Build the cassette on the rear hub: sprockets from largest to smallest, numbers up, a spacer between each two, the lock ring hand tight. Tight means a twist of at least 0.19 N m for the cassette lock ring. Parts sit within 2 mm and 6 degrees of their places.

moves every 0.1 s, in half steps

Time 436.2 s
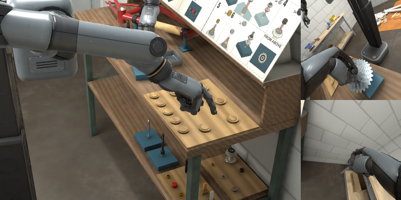C534 R523681510509600498599491489000t535577595i530610621m506540565r487538560e420603477 L494730713499600501519500598033t517479624i526430624m506429624r486458556e431641714

L500498500499550502500
L501498498501542503500
L499500497502530501500
L498498499500520500500
L498498499500512500500
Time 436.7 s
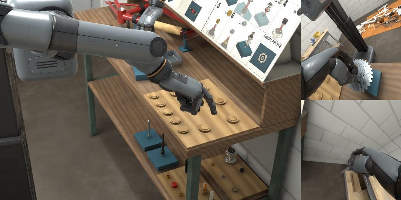C534 R523681510509600498599491489000t535577595i530610621m506540565r487538560e420603477 L494730713499600501551500586033t517479624i526430624m506430624r486458556e438643712

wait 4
Lt500495499i500502500m500502500
Lt501500500i500500501m500501500
Lt500501500i500499500m500499500
Lt500501500i500498500m500498500
Lt500502500i500497500m500497500
Lt500502500i500497500m500497500
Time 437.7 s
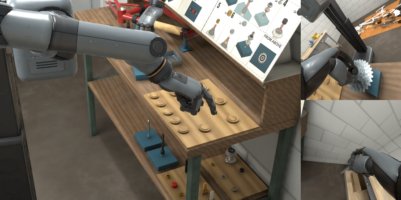C534 R523681510509600498599491489000t535577595i530610621m506540565r487538560e420603477 L494729713499600501553500584037t517482624i526428625m506428624r486458556e438643712

Lt500503500i500497500m500497500
Lt500502500i500497500m500497500r500501503
Lt500501500r500502506
Lr500502506
L500500500500498500500t500504500i500495500m500495500r500501506
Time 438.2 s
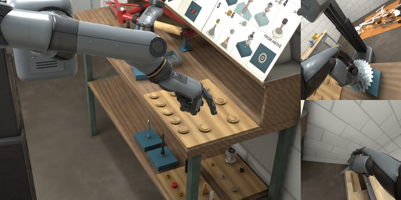C534 R523681510509600498599491489000t535577595i530610621m506540565r487538560e420603477 L494729713499600501553500585044t517484624i526424625m506423624r487460562e438643712

L500498500500492500500t500505500i501493500m500493500r500500504
L500496500500480500500r500500503
L500496500500468500500r500500502
L500498500500454500500
L500498500498436499500
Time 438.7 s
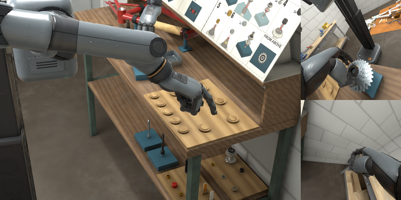C534 R523681510509600498599491489000t535577595i530610621m506540565r487538560e420603477 L494729713498600501526500597056t517489624i527417625m506417624r487460567e434642713

L500498500499426497500
L500500500501422498500
L500500500500422500500
L500500500498422499500
L500500500499422497500
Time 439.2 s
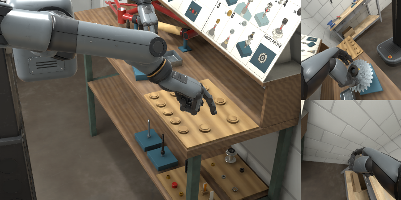C534 R523681510509600498599491489000t535577595i530610621m506540565r487538560e420603477 L494729713498600499454500589056t517489624i527417625m506417624r487460567e419636715

L500500500501422498500
L500500500501422498500
L500500500501420498500
L500500500500420500500
L501502498500422500500
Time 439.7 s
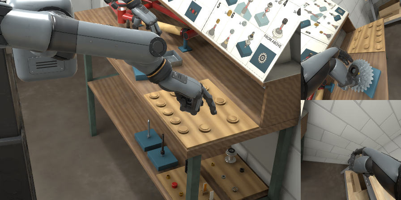C534 R523681510509600498599491489000t535577595i530610621m506540565r487538560e420603477 L494729713499600499406499534056t517489624i527417625m506417624r487460567e407627713

L501502498501422498500
L501500498501422498500
L498498499500422500500
L499498497500422500500
L499500497502422501500
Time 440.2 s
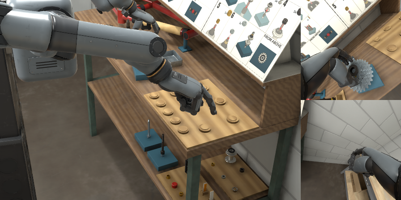C534 R523681510509600498599491489000t535577595i530610621m506540565r487538560e420603477 L494729712501600498408500461056t517489624i527417625m506417624r487460567e404623711

L501500498502422501500
L501500498502424501500
L501500498502422501500
L500498500502422501500
L501500498502422501500
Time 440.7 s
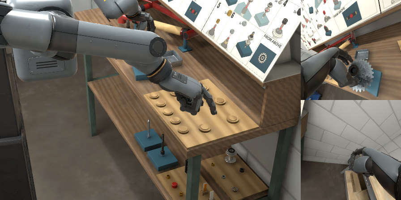C534 R523681510509600498599491489000t535577595i530610621m506540565r487538560e420603477 L494729712502600499458500409056t517489624i527417625m506417624r487460567e410629714

L503500499502430501500t500499500
L503500499502446501500t500494500i500502500m500502500r500500499
L500502500502462501500t500497500r500499500
L500504500500474500500t500496500i500504500m500505500r500500501
L500502500500484500500t500501500i500501500m500501500r500500501
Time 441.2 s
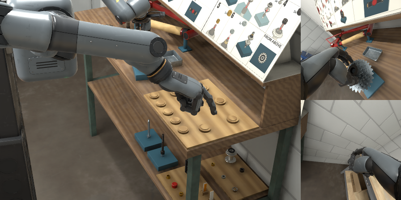C534 R523681510509600498599491489000t535577595i530610621m506540565r487538560e420603477 L494729712502600500498500400048t517485624i527420625m506420624r487460567e418637715

Lt500496500i500502500m500501500r500500499
L501500498t500499500i500502500m500502500r500500499
Lt500498500m500502500
Lt500494499i500504499m500504499r500500498
Lt500496500i500505500m500504500r500500501
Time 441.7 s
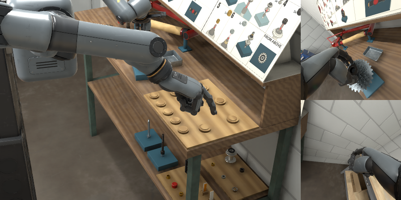C534 R523681510509600498599491489000t535577595i530610621m506540565r487538560e420603477 L495729712502600500499500400041t517481623i526423624m506423624r487460565e419638715

Lt500496500i500505500m500504500r500500501
Lt500502500i500504500m500504501
Li500505500m500504500
Li500505500m500505500
L499500502500502500500i500499500m500505500
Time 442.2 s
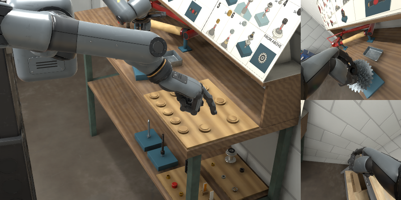C534 R523681510509600498599491489000t535577595i530610621m506540565r487538560e420603477 L495729712502600500499500400036t517482623i526429625m506429625r487460567e419638715

L500500500500508500500i500501500m500501500
L501502498500516500500t500495499i500503499m500501499r500500499
L501502498500526500500t500492499i500505499m500502499r500500497
L501500498500536500500t500496500i500503500m500501500
L500500500500546500500t500496500i500503500m500502500r500500497
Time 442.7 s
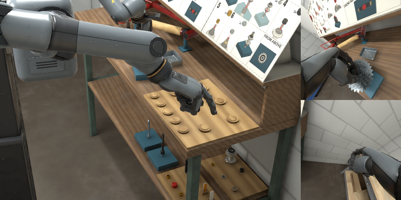C534 R523681510509600498599491489000t535577595i530610621m506540565r487538560e420603477 L495730712501600500480500402034t517480623i526429625m506430624r487460564e416635715

L500500500500554500500i500504499m500502499r500500497
L498500499500556500500t500494499m500503499r500500497
L498500499498554499500t500493499i500504499r500500497
L499500497498554499500t500492499i500505499m500503499r500500497
L501500498500556500500
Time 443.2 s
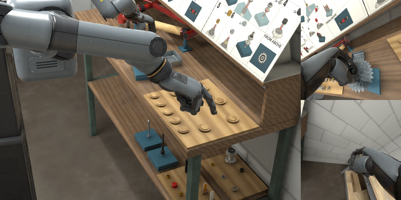C534 R523681510509600498599491489000t535577595i530610621m506540565r487538560e420603477 L494730712501600499430500428033t517479623i526429625m506430624r487460559e408628713

L501500498500556500500i500506499r500499498
L500500500498556499500
L500500500498554499500r500499499
L500500500500554500500
L500500500500554500500r500499499
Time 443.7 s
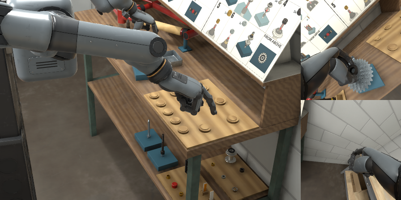C534 R523681510509600498599491489000t535577595i530610621m506540565r487538560e420603477 L494730712500600499404500473033t517480623i526429625m506430624r487458557e404624712

L500500500498554499500
L500500500498556499500
L500500500500556500500
L500500500500554500500
L502500501497554501500
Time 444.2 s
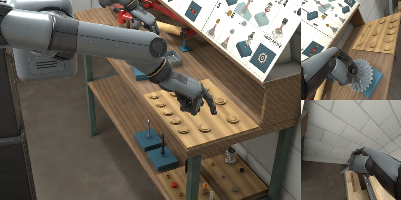C534 R523681510509600498599491489000t535577595i530610621m506540565r487538560e420603477 L494730713500600499402500520033t517480623i526429625m506430624r486458557e405625712

L502500501497554501500
L500500500500554500500
L501498498500554500500
L501498498500554500500
L500498500500556500500
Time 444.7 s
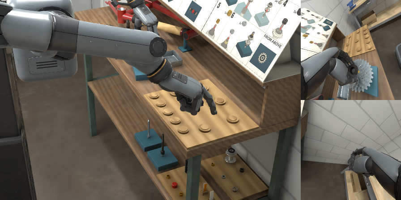C534 R523681510509600498599491489000t535577595i530610621m506540565r487538560e420603477 L494730713499600499425500566033t517480623i526430625m506430624r486458557e410632714

L500498500500556500500
L501498498499554502500
L500498500499554502500
L498498499500554500500e539518501
Re500502500 L498496499500554500500
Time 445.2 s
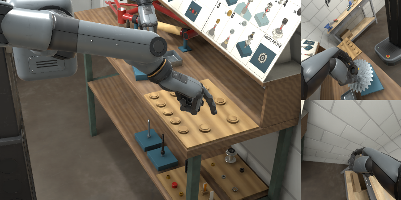C534 R523681510509600498599491489000t535577595i530610621m506540565r487538560e420602476 L494729713499600500473500596033t517479623i526429625m506430624r486458557e419639715

L498498499500554500500
L498500499499554502500
L498500499501556503500
L500502500502556501500t500491499i499507499m500504500
L500500500500554500500
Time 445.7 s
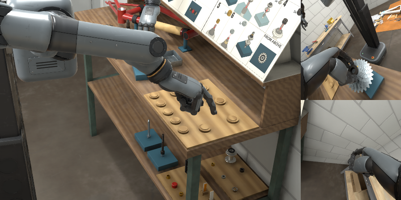C534 R523681510509600498599491489000t535577595i530610621m506540565r487538560e420603477 L494729713499600500520500598033t517479623i526430625m506431624r486458557e430644714

L500500500500548500500
L500502500502540501500
L500502500502530501500
L500502500499520502500
L500502500499512502500
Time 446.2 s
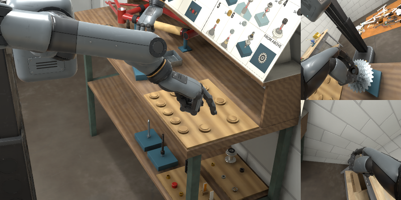C534 R523681510509600498599491489000t535577595i530610621m506540565r487538560e420603477 L494729713499600500553500585032t517479624i526430625m506432625r486458557e436646712

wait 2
Lt500493499i500505499m500502499
Lt500498500i500502500m500501500
Lt500501500i500499500m500499500
Lt500501500i500499500m500499500
Lt500502500i500498500m500498500
Lt500502500i500497500m500497500
Lt500505500i501493500m500492500r500501502
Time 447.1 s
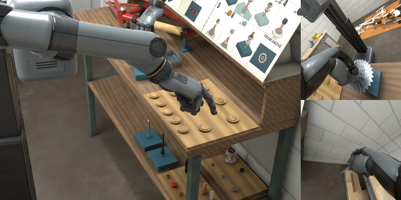C534 R523681510509600498599491489000t535577595i530610621m506540565r487538560e420603477 L494729713499600501554500584037t517482624i526428625m506429625r486458557e437646712

Lt500503500i500495500r500501505
L500498500t500501500m500496500r500502506
Lt500499500r500501506
Lt500501500i500498500m500498500r500501505
L500498500500494500500t500504500i500495500m500495500
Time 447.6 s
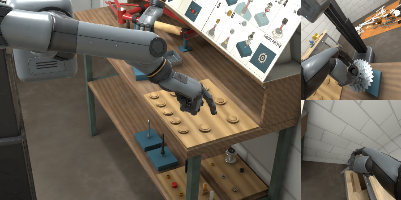C534 R523681510509600498599491489000t535577595i530610621m506540565r487538560e420603477 L494729713499600501554500584045t517485624i526423625m506423625r487460564e437646712

L500496500500486500500r500500502e494490504
Re503500499 L499496502500476500500
L499496502500466500500e478492505
Re507488499 L498498499501452498500
L499502497500438500500e454494509
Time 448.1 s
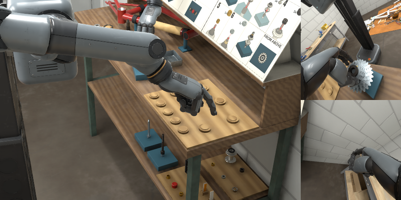C534 R523681510509600498599491489000t535577595i530610621m506540565r487538560e419604477 L494729713498600501534500594054t517488624i527418625m506418625r487460567e432643713

Re505488498 L501496503501432498500
L498502499498432499500e446486506
Re505490498 L501496503499430497500
L500502500500430500500
L504498502501432498500
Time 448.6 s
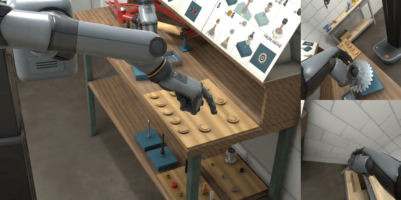C534 R523681510509600498599491489000t535577595i530610621m506540565r487538560e420603477 L494728713498600500464499593054t517488624i527418625m506418625r487460567e419637715

L501502498499432497500
L502500501499430497500
L502500501500432500500
L500500500500432500500
L500500500501432498500
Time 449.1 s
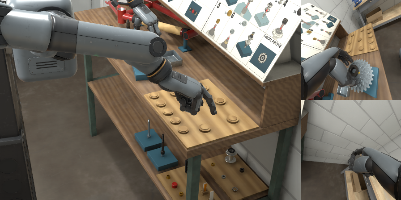C534 R523681510509600498599491489000t535577595i530610621m506540565r487538560e420603477 L494729713498600498415500553054t517488624i527418625m506418625r487460567e409629713

L500500500501430498500
L500500500501432498500
L498500499500444500500
L503498499501454498500
L504498500503458499500
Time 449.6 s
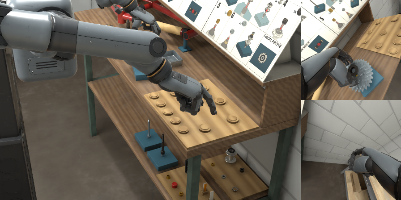C534 R523681510509600498599491489000t535577595i530610621m506540565r487538560e420603477 L494729713500600498400500503054t517488624i527418625m506418625r487460567e404624712

L500500500502450501500
L499500497500440500500
L499498497500434500500
L501498498502432501500
L501500498502432501500e525514508
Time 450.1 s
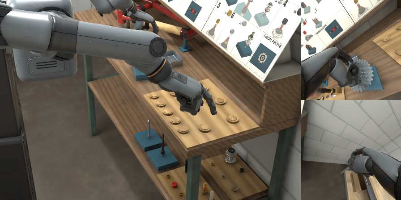C534 R523681510509600498599491489000t535577595i530610621m506540565r487538560e420603477 L494729712501600498413500450054t517488624i527418625m506418625r487460567e405624712

L501500498500432500500
L504498500500430500500
L500502500502432501500
L501498498502432501500
L500498500502432501500t500498500i500501500m500501500
